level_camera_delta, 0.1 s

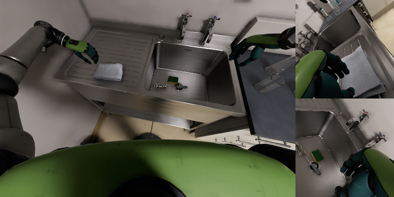R 393 318 340, -1 100 0, -31 0 95, 30, tips 15 25 124, 21 70 126, 4 70 126, -12 70 122, -27 72 109. L -338 441 464, 24 97 -2, -97 24 10, 28, tips 15 -25 124, 21 -68 125, 4 -68 125, -12 -69 122, -27 -71 110. Camera 813, 0 90 44, 100 0 0

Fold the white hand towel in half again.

R500500500500500500499t500500500i500500500m500500499r500500500l500500500 L505475495502500515500t500500500i500500500m500499500r500500500l500500500
